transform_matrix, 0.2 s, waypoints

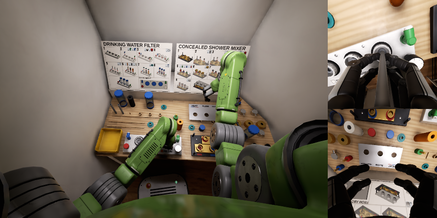R 510 -341 217, 0 0 -100, 4 100 0, 53, tips 19 -34 134, 18 34 133, -18 34 133, -18 -35 134. L 323 -48 63, 0 -1 -100, -50 -87 0, 6, tips 18 11 147, 18 -11 146, -18 -6 145, -18 6 146. Base. Camera 99 -9 844, 51 -6 -86, -12 -99 0
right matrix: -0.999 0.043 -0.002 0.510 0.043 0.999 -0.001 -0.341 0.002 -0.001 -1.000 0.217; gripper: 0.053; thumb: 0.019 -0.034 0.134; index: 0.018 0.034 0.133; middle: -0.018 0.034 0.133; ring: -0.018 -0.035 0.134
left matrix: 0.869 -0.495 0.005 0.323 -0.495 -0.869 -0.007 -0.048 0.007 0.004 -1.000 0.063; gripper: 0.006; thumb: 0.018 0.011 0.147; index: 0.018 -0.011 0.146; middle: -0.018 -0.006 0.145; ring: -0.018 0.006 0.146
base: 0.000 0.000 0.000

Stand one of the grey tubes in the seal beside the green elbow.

right matrix: -0.999 0.043 -0.002 0.510 0.043 0.999 0.000 -0.341 0.002 -0.001 -1.000 0.217; ring: -0.018 -0.034 0.134
left matrix: 0.868 -0.496 0.002 0.324 -0.496 -0.868 -0.004 -0.046 0.004 0.002 -1.000 0.062; gripper: 0.000; thumb: 0.018 0.002 0.143; index: 0.018 0.002 0.140; middle: -0.018 0.005 0.140; ring: -0.018 -0.005 0.140
